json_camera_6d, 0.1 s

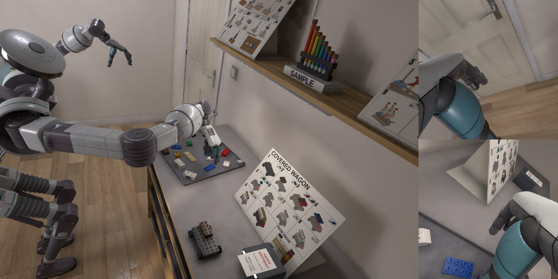R 9 89 1298, -12 84 53, 53 50 -68, 49, tips 21 10 153, 21 106 155, 9 54 93. L -606 -513 1693, -11 84 53, -78 26 -57, 119, tips 21 14 152, 30 -130 154, 6 -130 154. Camera 866, 11 -84 -53
{"right": {"position": [0.009, 0.089, 1.298], "rotation": [0.840, -0.199, 0.505, 0.530, 0.501, -0.684], "gripper": 0.049, "thumb": [0.021, 0.010, 0.153], "index": [0.021, 0.106, 0.155], "middle": [0.009, 0.054, 0.093]}, "left": {"position": [-0.606, -0.513, 1.693], "rotation": [0.620, 0.478, -0.622, -0.776, 0.259, -0.575], "gripper": 0.119, "thumb": [0.021, 0.014, 0.152], "index": [0.030, -0.130, 0.154], "middle": [0.006, -0.130, 0.154]}}

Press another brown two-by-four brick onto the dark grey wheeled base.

{"right": {"position": [0.018, 0.063, 1.342], "rotation": [0.826, -0.217, 0.520, 0.552, 0.495, -0.671], "gripper": 0.049, "thumb": [0.022, 0.010, 0.153], "index": [0.021, 0.106, 0.155], "middle": [0.009, 0.054, 0.093]}, "left": {"position": [-0.606, -0.513, 1.693], "rotation": [0.620, 0.478, -0.622, -0.776, 0.259, -0.574], "gripper": 0.119, "thumb": [0.021, 0.014, 0.152], "index": [0.030, -0.130, 0.154], "middle": [0.006, -0.130, 0.154]}}
